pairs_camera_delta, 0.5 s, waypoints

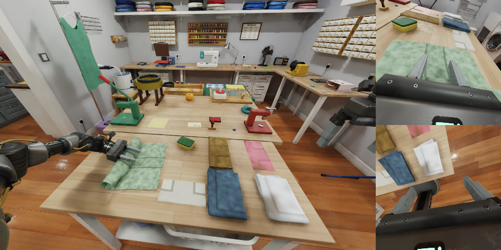R 421 52 340, 0 82 57, 99 10 -14, 110. L -272 158 677, 95 30 6, -13 57 -81, 50. Base. Camera 569, 0 -82 -57

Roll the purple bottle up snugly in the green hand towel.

R: position x=-2 y=-1 z=+1 rotation rx=-0.1 ry=+0.1 rz=-0.1 | L: position x=-16 y=-31 z=-20 rotation rx=-0.9 ry=+1.3 rz=-1.9 grip=+1 | base forward=+0 left=+0 turn_left=+0.0
